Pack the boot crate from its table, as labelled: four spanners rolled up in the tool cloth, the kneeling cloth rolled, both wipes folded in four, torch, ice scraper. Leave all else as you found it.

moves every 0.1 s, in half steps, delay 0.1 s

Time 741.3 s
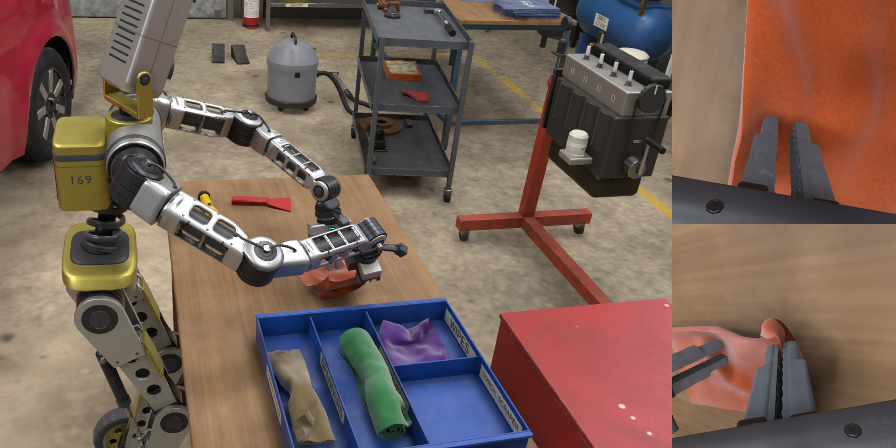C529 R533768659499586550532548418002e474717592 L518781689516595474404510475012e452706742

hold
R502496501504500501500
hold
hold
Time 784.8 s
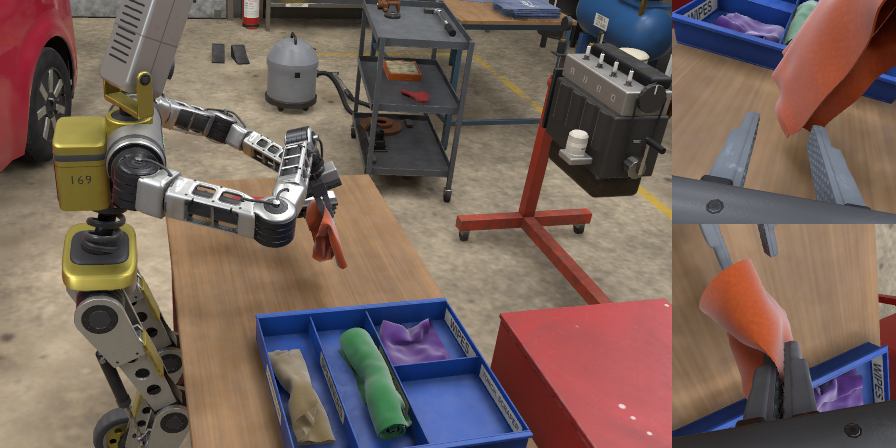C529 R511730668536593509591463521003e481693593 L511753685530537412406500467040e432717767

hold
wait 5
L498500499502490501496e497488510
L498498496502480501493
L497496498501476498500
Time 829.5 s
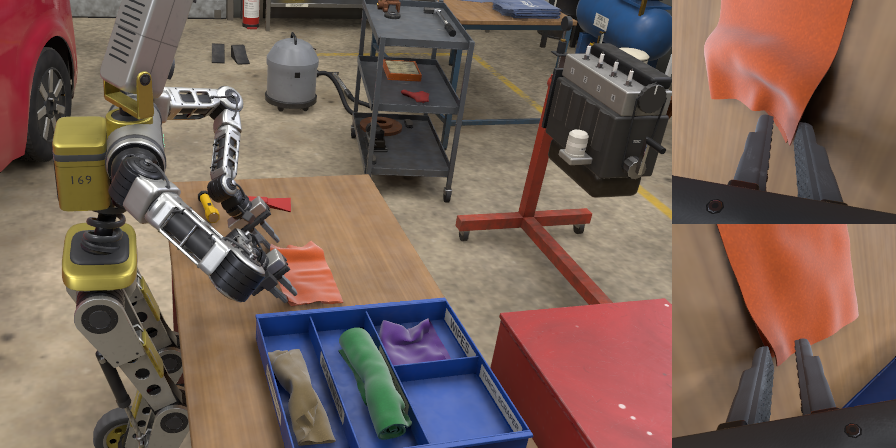C529 R490776648559577523576437517019e465710568 L476777711564577507425564483019e435701771

R487482498492490507500 L477484515497500508500
R506474509487480511507 L490478517495500511505
R518470516485476511500e523456509 L497476520492502514500
R518468516485476511507e524454515 L497476520492502514505
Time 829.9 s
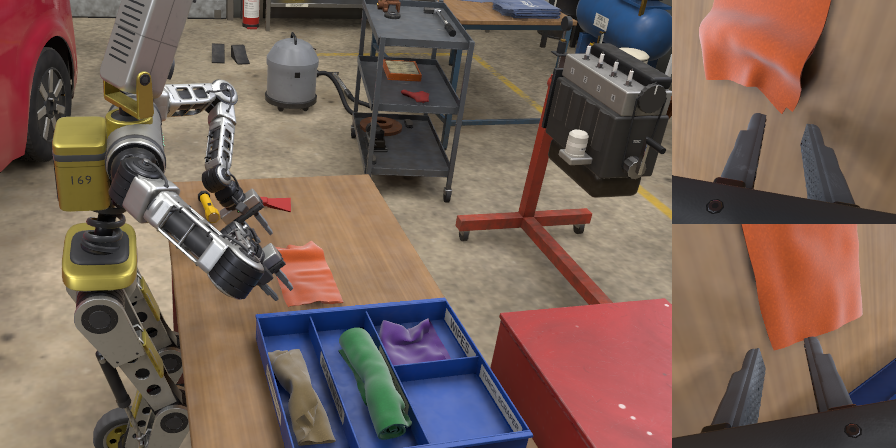C529 R487772647553582523578442526033e465706566 L470773714559581505421559481030e430698776

R517468515485476511500e521456513 L496474519491500513500
R515468516485476511506e519460514 L495474516491500513505
R515468516485476511500e520458517 L494472518493500512500
R517468515485476511507e517464517 L495472521493502512505
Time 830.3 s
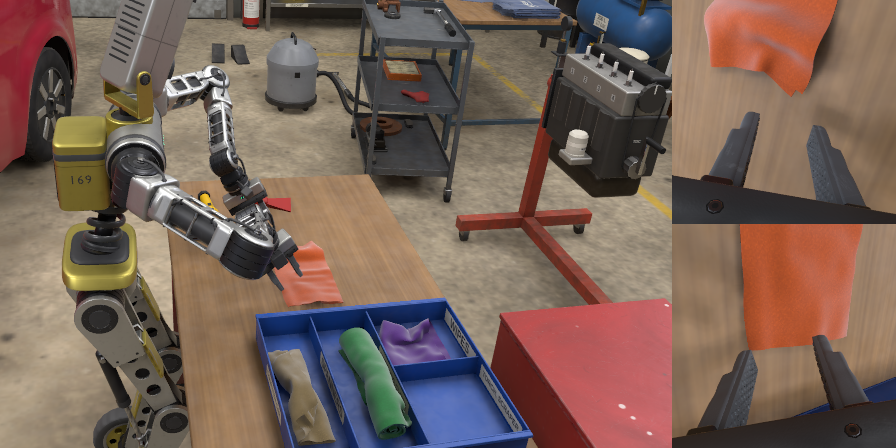C529 R490766650542588521575453545046e470697569 L469768718551586499416549478040e424690782

R517468515485474511500e516464519 L496474519491502513500
R517468515485474511507 L496476519491500513505
R515470513485476511500 L496476519493500512500
R513472512487478511500 L497478518493502512500
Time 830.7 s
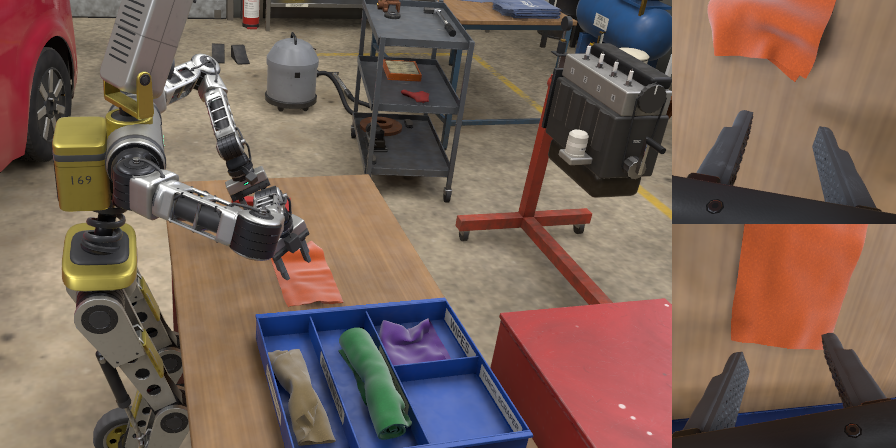C529 R494759654531593518569465564060e474689574 L468762722542590494411540476050e417683786

R510482507492486507500 L497486510
L499496504498500503500
R500500500
hold
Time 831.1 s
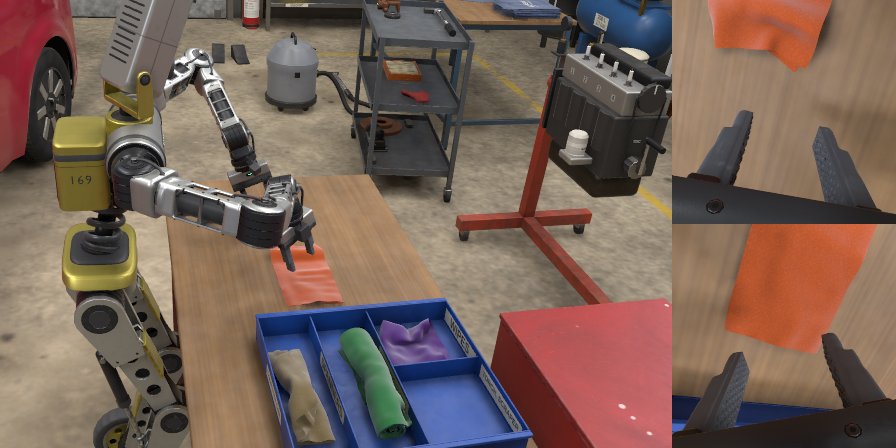C529 R496755655524596515563473573060e475686577 L468759725537592490409534476050e413681787

R500500503498498499503 L498498503
R501506513496488502500 L480496520498500503500
R502514524494478505500 L464494538495502506505
R502518531492472507500 L456492547494502508500
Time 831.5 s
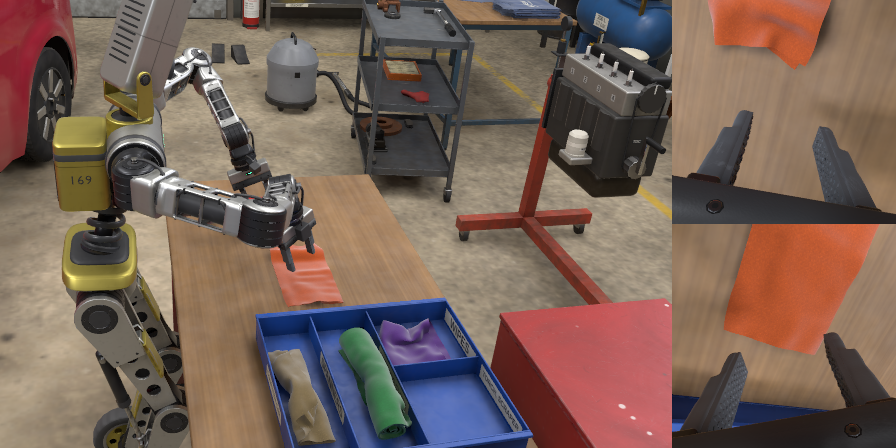C529 R496755656523596515560474575063e476686578 L466759726536593490409533476050e410681789

R502518531492472507505 L456492547494502508500e409522520
R501518528494472505500 L458494546495502506500
R501518528494472505503 L457496548494502508500
R501518528492472507500 L457494548494502508500
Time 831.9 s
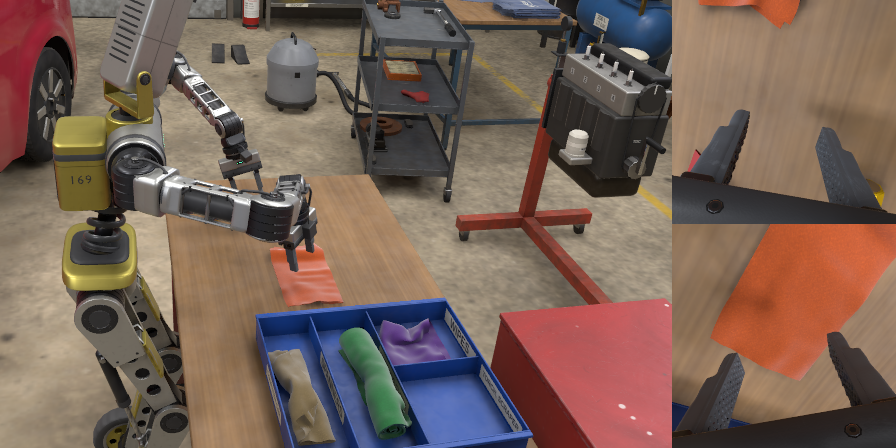C529 R497759663516598514545481587068e479687586 L457757737531594485407527476055e391684793

R501516528492472507503 L457494548496502509500
R501516528494472505500 L457494548496502509500
R501516528494472505503 L457494548494502508500
R501516528494472505500 L457494548494502508500
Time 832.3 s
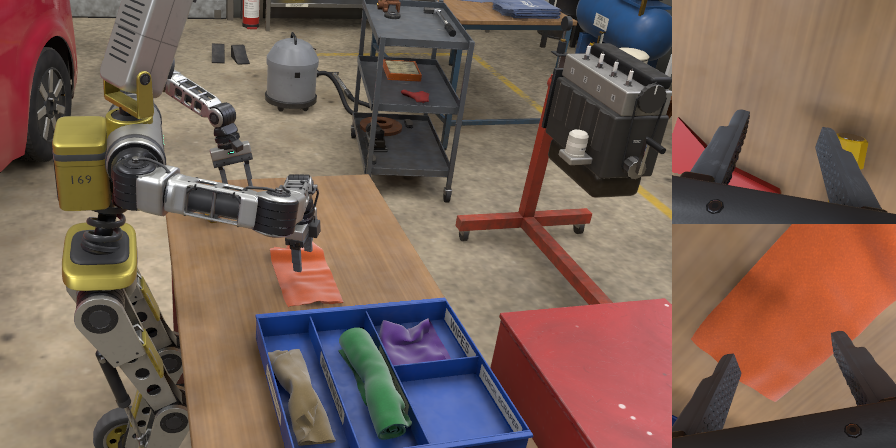C529 R497763669508599511526487596074e481689594 L448756747524595481405520476055e374687793

R503516530494472505503 L457494545494502508504
R504516528492472507500 L457494545496502509500
R504516528492472507500 L458494546497502508500e450520481
R502518524493476502500e502506541 L462498544495502506500
